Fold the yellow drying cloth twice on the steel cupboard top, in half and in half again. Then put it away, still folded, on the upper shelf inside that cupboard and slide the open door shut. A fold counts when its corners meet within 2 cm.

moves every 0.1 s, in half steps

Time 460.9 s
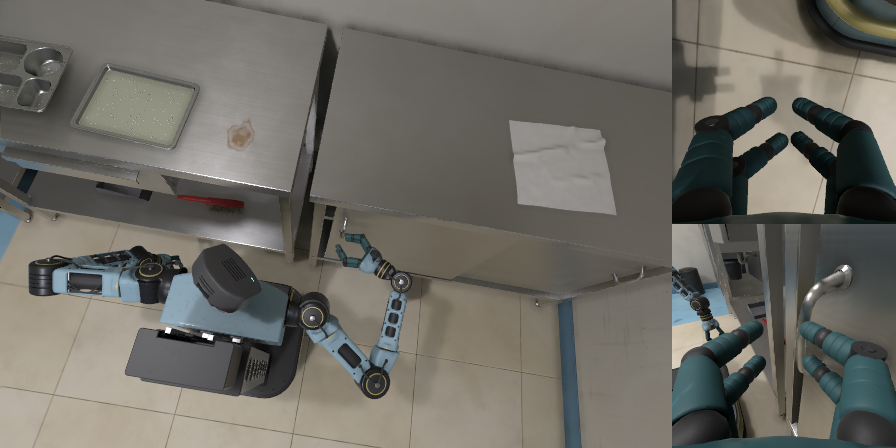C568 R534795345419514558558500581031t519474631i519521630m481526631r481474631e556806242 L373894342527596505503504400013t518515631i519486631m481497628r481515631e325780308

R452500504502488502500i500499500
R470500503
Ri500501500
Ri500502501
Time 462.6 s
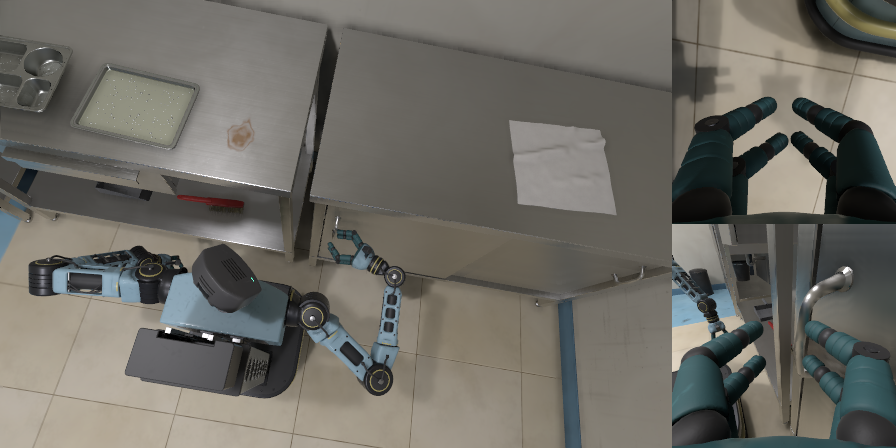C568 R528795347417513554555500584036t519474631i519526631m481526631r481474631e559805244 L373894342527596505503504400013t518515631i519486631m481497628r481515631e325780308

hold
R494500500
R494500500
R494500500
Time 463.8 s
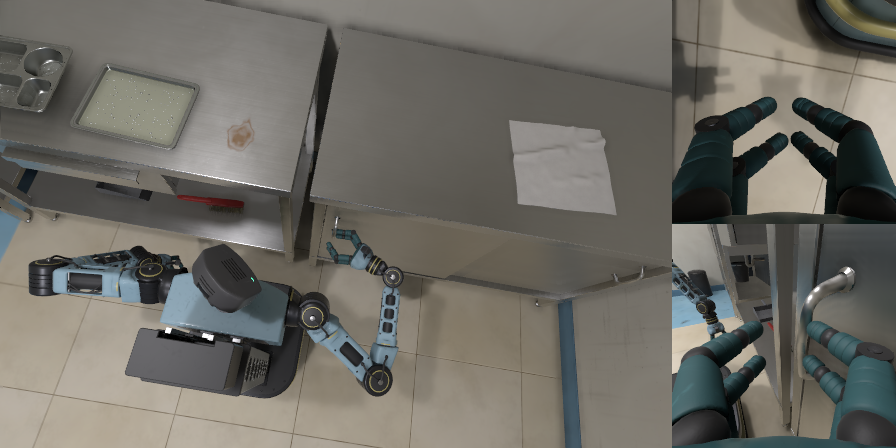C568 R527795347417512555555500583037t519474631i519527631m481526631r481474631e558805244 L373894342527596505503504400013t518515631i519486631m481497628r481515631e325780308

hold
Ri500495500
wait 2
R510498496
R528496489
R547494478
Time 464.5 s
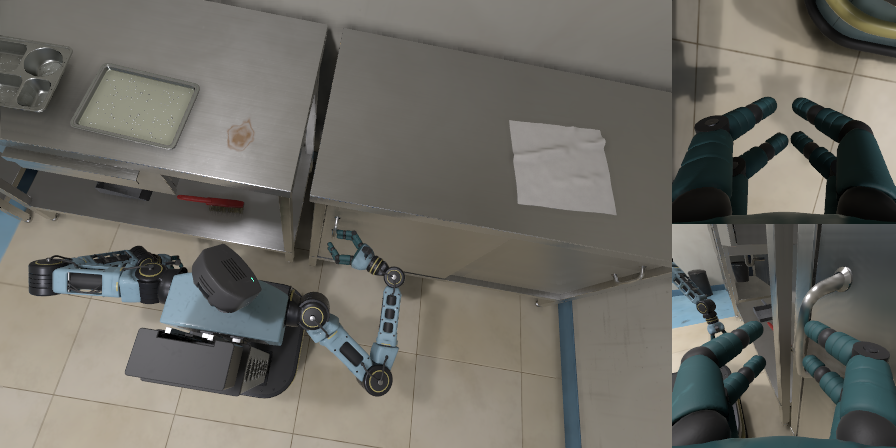C568 R529795347417513555555500583034t519474631i519525631m481526631r481474631e558805244 L373894342527596505503504400013t518515631i519486631m481497628r481515631e325780308

R563494467i500499500
R568494455i500502500
R565494445i500503500
R559496441
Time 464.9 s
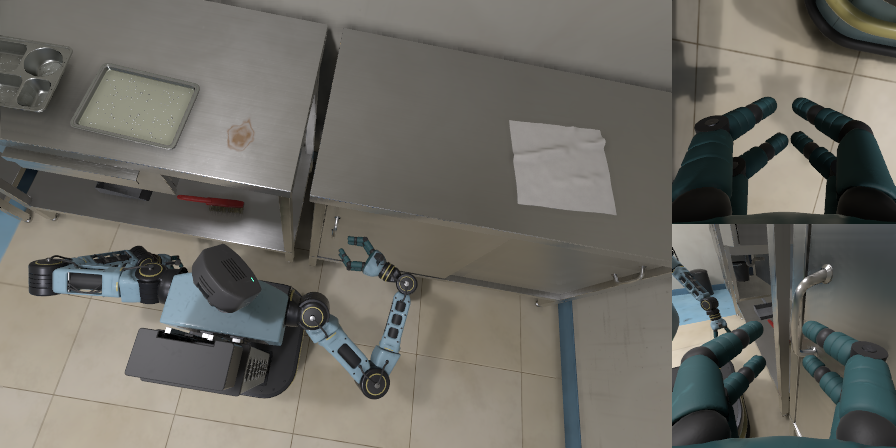C568 R538794341417513555555500583034t519474631i519525631m481526631r481474631e556805242 L373894342527596505503504400013t518515631i519486631m481497628r481515631e325780308

R549496444
R536498456
hold
hold
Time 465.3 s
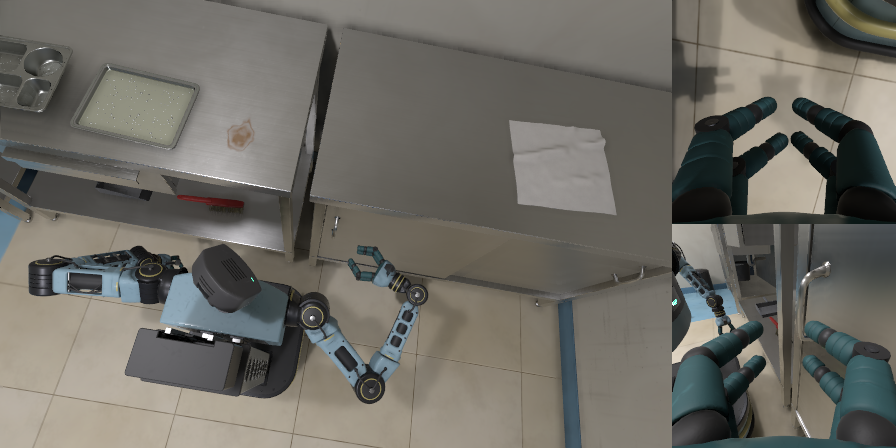C568 R545794333417513555556500583035t519474631i519526631m481526631r481474631e553806239 L373894342527596505503504400013t518515631i519486631m481497628r481515631e325780308

hold
hold
hold
hold
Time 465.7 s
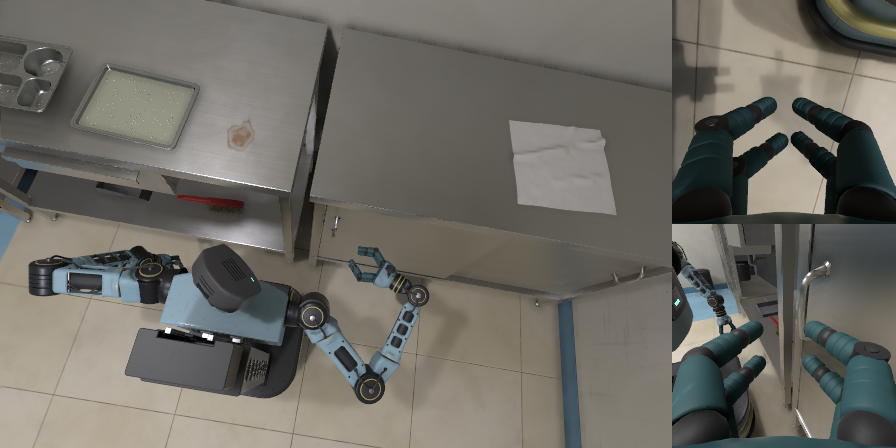C568 R545794333417513555555500583035t519474631i519526631m481526631r481474631e553806239 L373894342527596505503504400013t518515631i519486631m481497628r481515631e325780308

hold
hold
hold
hold
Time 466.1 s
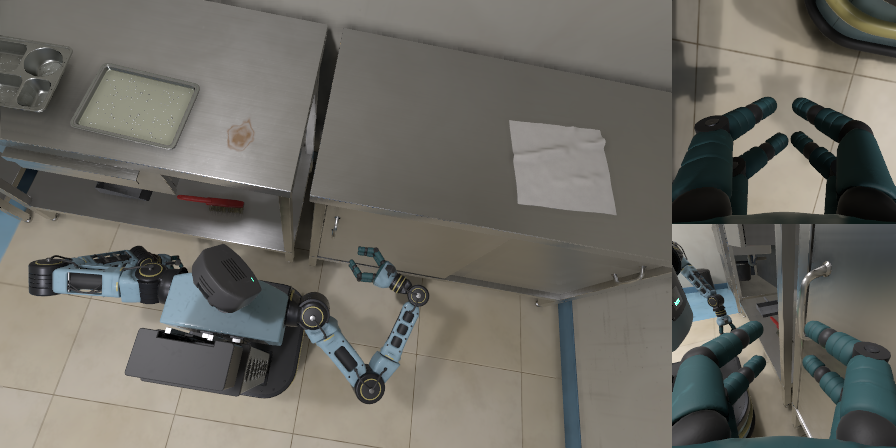C568 R545794333417513555555500583035t519474631i519526631m481526631r481474631e553806239 L373894342527596505503504400013t518515631i519486631m481497628r481515631e325780308

done
